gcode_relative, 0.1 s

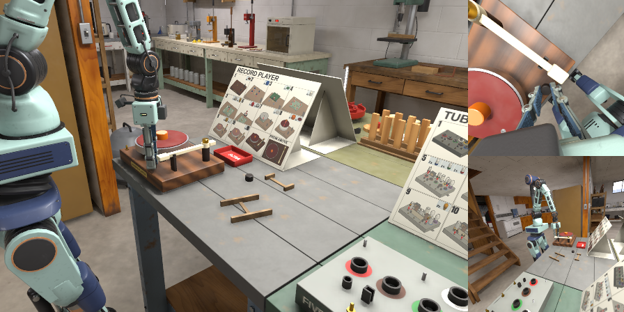R 311 -49 69, -1 0 -100, -60 -80 1, 22. Base. Camera -61 -929 487, 56 73 -40, 79 -61 0

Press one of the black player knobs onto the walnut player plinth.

G91 G1 X0.0 Y0.0 Z0.0 A0.0 B0.0 C0.0 S37.7
